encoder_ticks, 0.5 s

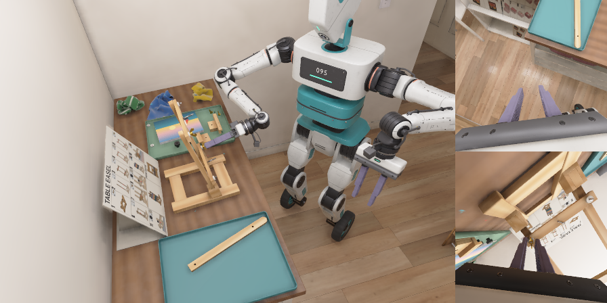R joints 68 40 -99 115 -8 -105 -28, 571 -263 123, 85 -48 -22, 48 54 69, 20. L joints 117 70 -104 102 94 -87 30, 490 381 208, 26 -1 -97, -4 -100 0, 42. Torso joints 377. Base. Camera 1194 553 1042, -48 -54 -69, -69 72 -9
2822,2498,926,3357,1954,851,1731,20,3383,2842,866,3214,3118,1063,2386,42,377,0,0,2048

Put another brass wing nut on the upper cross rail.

2821,2491,921,3371,1952,829,1732,20,3381,2843,864,3216,3116,1066,2387,42,379,0,0,2048
